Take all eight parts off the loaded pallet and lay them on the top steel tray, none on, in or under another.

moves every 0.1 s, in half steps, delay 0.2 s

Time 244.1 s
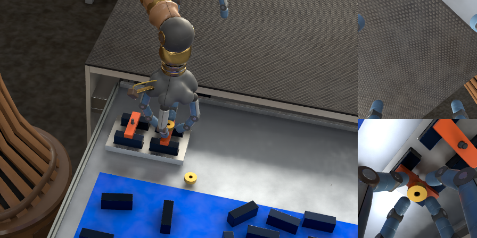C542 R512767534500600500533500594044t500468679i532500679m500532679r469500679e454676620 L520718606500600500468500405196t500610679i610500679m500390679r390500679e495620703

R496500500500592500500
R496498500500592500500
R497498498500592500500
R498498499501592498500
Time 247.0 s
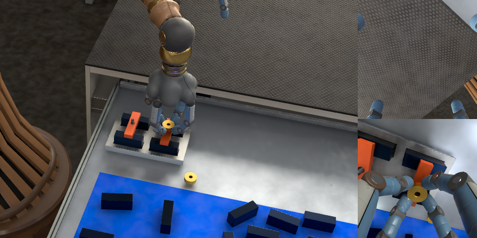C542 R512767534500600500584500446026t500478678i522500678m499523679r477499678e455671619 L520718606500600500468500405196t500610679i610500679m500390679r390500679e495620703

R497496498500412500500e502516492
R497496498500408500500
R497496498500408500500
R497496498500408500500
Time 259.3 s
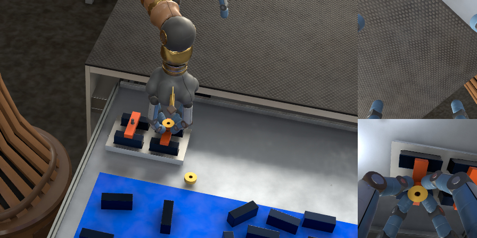C542 R512766534499600500425499566025t500478679i523500679m500523679r478500678e454678619 L520718606500600500468500405196t500610679i610500679m500390679r390500679e495620703

R497496498500406500500
R496496500500406500500
R496498500501404498500
R497498498501404498500
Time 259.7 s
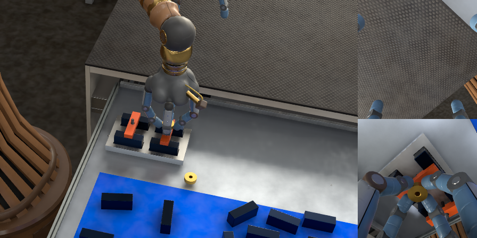C542 R512766534500600500400500501025t500478679i523500679m500523679r478500678e453682620 L520718606500600500468500405196t500610679i610500679m500390679r390500679e495620703

R497498498500404500500
R498498499500404500500
R497498501500404500500
R496498500500410500500e499524490
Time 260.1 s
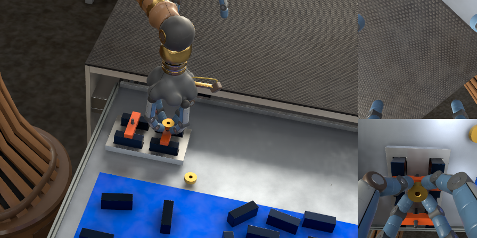C542 R512766534500600500419500441025t500478679i523500679m500523679r478500678e452685620 L520718606500600500468500405196t500610679i610500679m500390679r390500679e495620703

R497498498500422500500
R497498498500440500500
R498498499500456500500
R498498499500476500500
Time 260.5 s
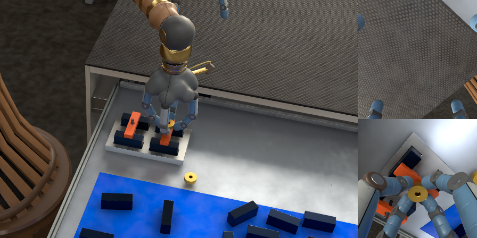C542 R512766534500600500483500401025t500478679i523500679m500523679r477500678e451689620 L520718606500600500468500405196t500610679i610500679m500390679r390500679e495620703

hold
R497498498t500511494i484500492m500484492r514498493
R497498498501500498500t500509496i487500494m500487494r510498495
hold
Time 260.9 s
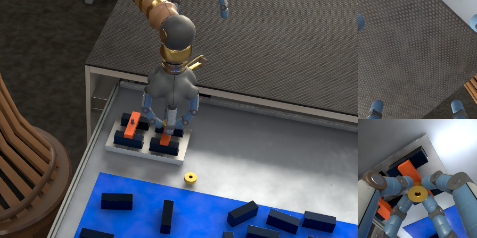C542 R512766534500600499504499400025t500478679i522500679m500523679r477500678e451690620 L520718606500600500468500405196t500610679i610500679m500390679r390500679e495620703

hold
Rr511499495
R496496500
R496492500
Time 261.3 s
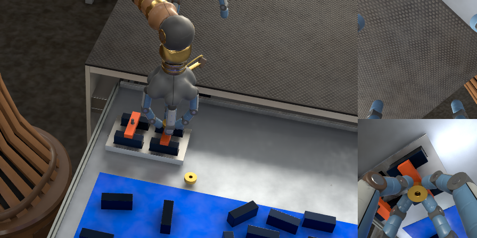C542 R512766534500600500504500400026t500478679i523500679m500523679r477499678e451690620 L520718606500600500468500405196t500610679i610500679m500390679r390500679e495620703

R497488498
R496486500
R496488500
R498490499
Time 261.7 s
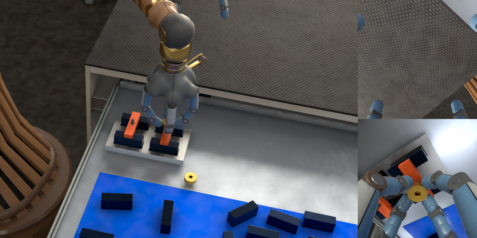C542 R512764534500600500504500400026t500478679i523500679m500523679r477499678e451689620 L520718606500600500468500405196t500610679i610500679m500390679r390500679e495620703

R498492499t501510495i486500493m501486493r512500494
Rt501512494i484500492m501484492r514500493
Rt501513493i483500491m501483491r515500492
Ri482500490m500482490r516499491
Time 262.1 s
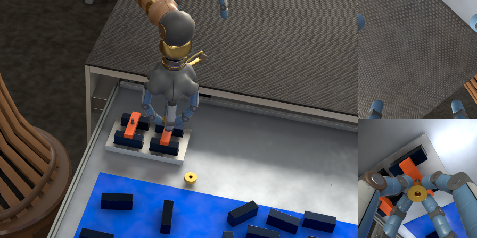C542 R512763534500600500504500400026t500478679i523500679m500523679r477500678e451688620 L520718606500600500468500405196t500610679i610500679m500390679r390500679e495620703

hold
R497494498500504500500
R498488496500508500500
R498486487500514500500
